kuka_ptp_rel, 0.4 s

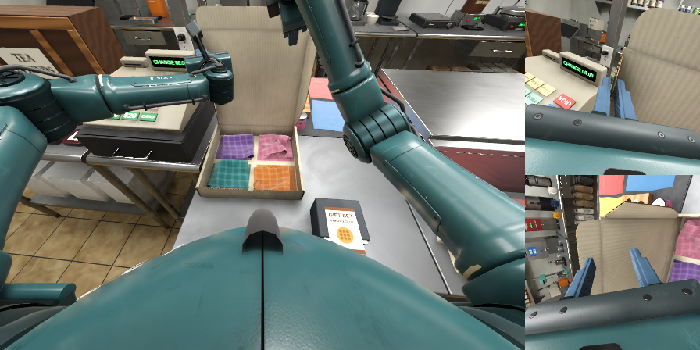R joints 77 -4 -33 79 3 -107 -70, 634 -65 389, 78 -16 -61, -63 -21 -75, 54. L joints 91 26 -98 87 0 -84 -82, 689 174 313, 92 38 0, 38 -92 -1, 8. Torso joints 436. Base. Head 0 52. Camera 104 0 497, 62 0 -79, 0 -100 0

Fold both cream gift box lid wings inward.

R: PTP_REL {A1 7.53, A2 -4.16, A3 7.10, A4 -13.32, A5 1.98, A6 1.74, A7 5.68}
L: PTP_REL {A1 -0.45, A2 -4.25, A3 0.67, A4 -4.55, A5 0.85, A6 -5.49, A7 -0.42}
L: GRIP(8.2)
